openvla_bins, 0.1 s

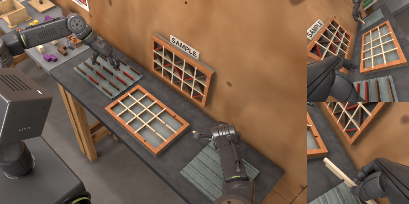R 222 132 1076, -3 60 80, 33 -75 58, 1, tips 13 33 104, 18 48 104, 3 47 102, -9 33 55, -17 33 50. L -195 -149 1220, 0 63 77, -97 -20 16, 81, tips 13 11 103, 20 -89 104, 6 -90 105, -8 -33 56, -18 -33 50. Base. Camera 995, 0 -63 -78

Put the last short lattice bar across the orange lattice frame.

119 125 130 129 119 118 0 128 128 128 128 128 128 128 128 128 128 128 128 128 128 128 128 128 128 128 128 128 255 128 128 128 128 128 128 128 128 128 128 128 128 128 128 128 128 128 128
